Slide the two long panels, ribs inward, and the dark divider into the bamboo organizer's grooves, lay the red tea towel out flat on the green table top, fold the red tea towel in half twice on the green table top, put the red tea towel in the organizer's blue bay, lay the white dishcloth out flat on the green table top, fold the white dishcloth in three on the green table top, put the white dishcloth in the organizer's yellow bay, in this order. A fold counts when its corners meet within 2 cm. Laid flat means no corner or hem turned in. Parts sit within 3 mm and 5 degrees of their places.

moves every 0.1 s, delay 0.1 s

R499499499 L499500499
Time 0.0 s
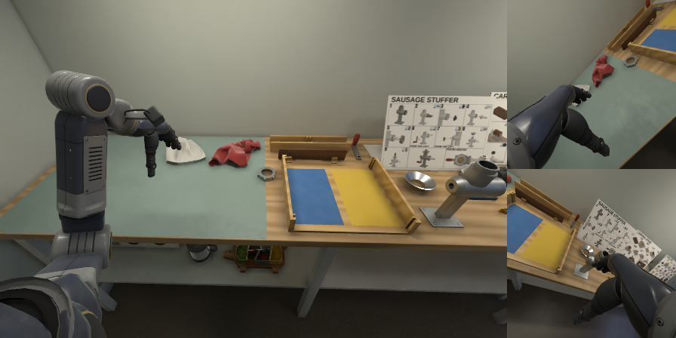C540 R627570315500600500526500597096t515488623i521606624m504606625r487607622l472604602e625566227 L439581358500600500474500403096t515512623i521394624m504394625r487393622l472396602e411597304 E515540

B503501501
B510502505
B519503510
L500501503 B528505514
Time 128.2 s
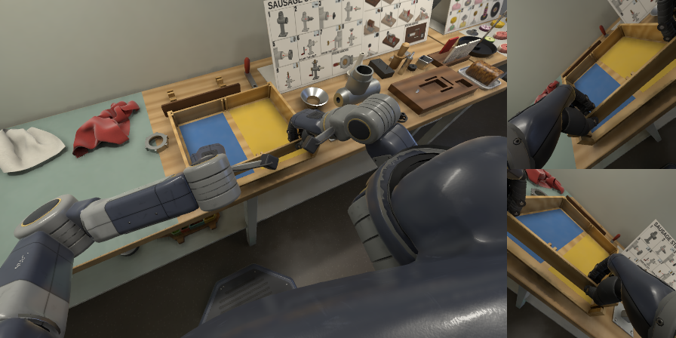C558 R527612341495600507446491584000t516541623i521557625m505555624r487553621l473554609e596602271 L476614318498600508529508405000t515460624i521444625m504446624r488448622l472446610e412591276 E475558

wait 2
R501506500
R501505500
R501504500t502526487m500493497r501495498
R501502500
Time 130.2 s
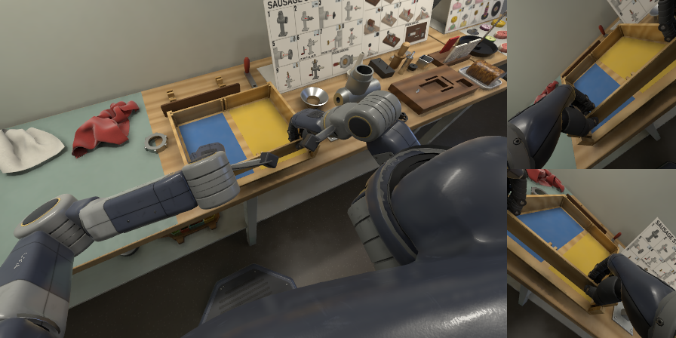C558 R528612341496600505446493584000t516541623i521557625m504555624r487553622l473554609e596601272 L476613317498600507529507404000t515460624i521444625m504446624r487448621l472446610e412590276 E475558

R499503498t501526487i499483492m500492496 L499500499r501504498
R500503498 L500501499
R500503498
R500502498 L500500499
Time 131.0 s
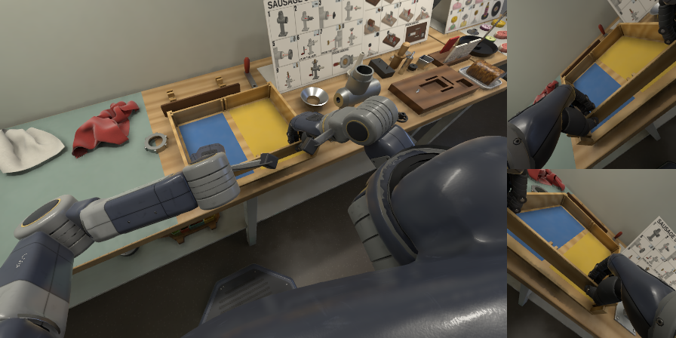C558 R528614341495600505446493584000t516541623i521557625m503555624r487553622l473554609e595602270 L476614317498600507529507404000t515460624i521444625m504446624r487448621l472446610e412591276 E475558

hold
hold
R500501499 L499500499499500499500
R500502499499500499500t501525488i499483493r501494497 L499501499
R500503499 L499503499t499474488i499516493r501503499
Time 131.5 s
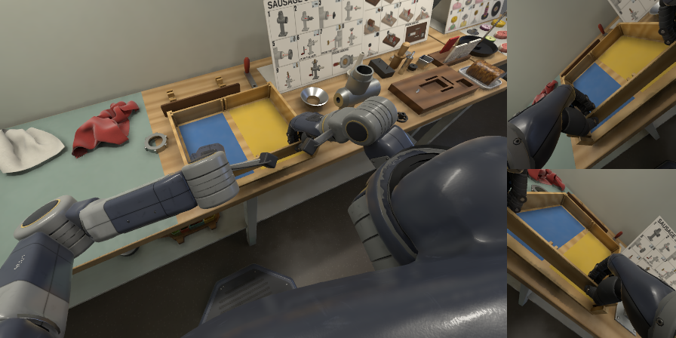C558 R527615341496600505446494584000t516541623i521557625m503555624r487553622l473554609e595602270 L476614318499600506529506404000t515460624i521444625m504446624r487448621l472446610e412591275 E475558

R500505499499500499500 L499505499499500500500
R500506499499500499500 L499506499499500499500
R500506499499500499500 L500507499499500499500
R500506499499500499500 L500506499499500499500
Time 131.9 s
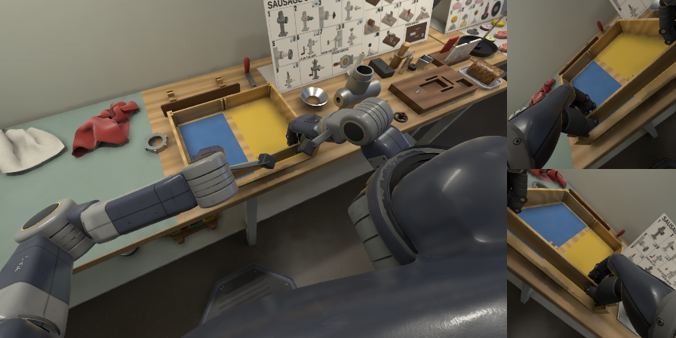C558 R528618341497600503446496584000t516541623i521557625m503555624r487553621l473554609e595602270 L476617318499600504529504404000t515460624i524444625m504446623r488448621l472446610e411592274 E475558

R499506499498501499500 L499505499499500499500
R499504499 L499504499
R499502498500500499500 L500503499499500500500
R500501498
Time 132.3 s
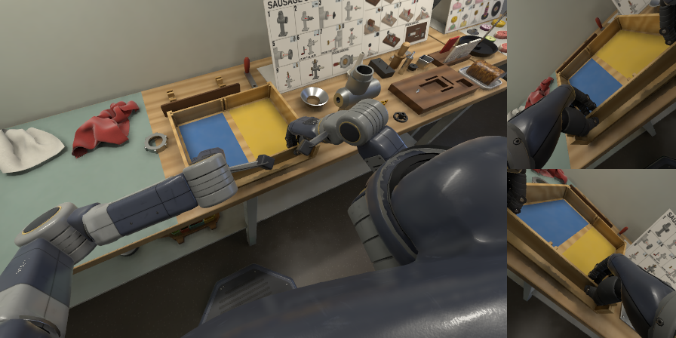C558 R527620341498600501446498584000t516541623i521557625m503555624r487553621l473554609e594603271 L476620318500600502529502404000t515460624i524444625m504446623r488448621l472446610e411593273 E475558

hold
hold
R499500498
R499501498t500525488m501491495 L500500499
R499503498 L500503499
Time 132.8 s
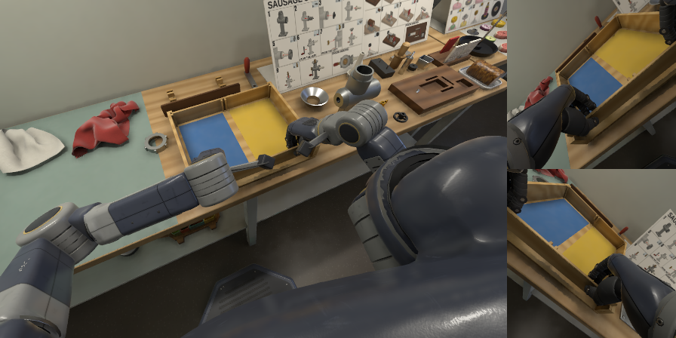C558 R527620341498600501446498584000t516541623i521557625m503555624r487553621l473554609e594603270 L476620318500600502529502404000t515461624i524444625m504446623r488448621l472446610e411594273 E475558

R500505498 L500505498t500473487m501507497
R500505498 L499505498e497500498
R499505498 L499505498
R500506498 L500505498
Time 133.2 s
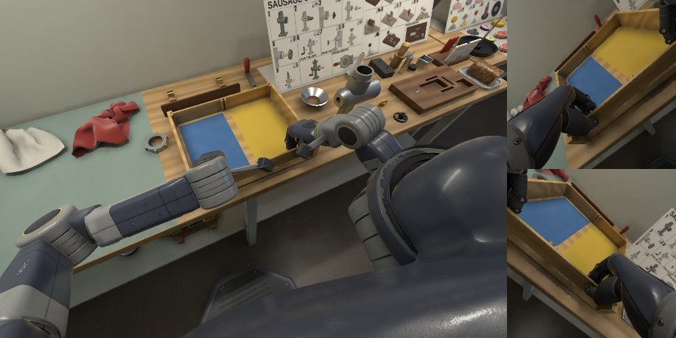C558 R527623341498600501446498584000t516541623i521557625m504555624r487553621l473554609e594604269 L476622318500600502529502404000t516460624i524444625m505446624r488448621l472446610e411594272 E475558

R500506498 L500505498i496517492
R500506498 L500505498
R500505498 L500504499
R500504498 L500503499
